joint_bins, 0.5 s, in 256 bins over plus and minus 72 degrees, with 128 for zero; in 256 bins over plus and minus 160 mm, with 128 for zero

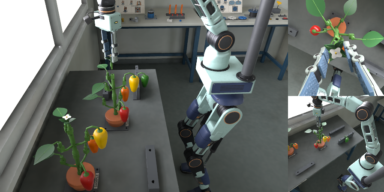R joints -9 30 13 69 -6 82 -24, 562 167 384, 0 1 -100, 71 -71 0, 34. Torso joints 410. Base. Camera 473 1094 821, -5 -82 -58, -100 6 0

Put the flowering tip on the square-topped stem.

128 129 128 133 128 122 128 46 128 128 128 128
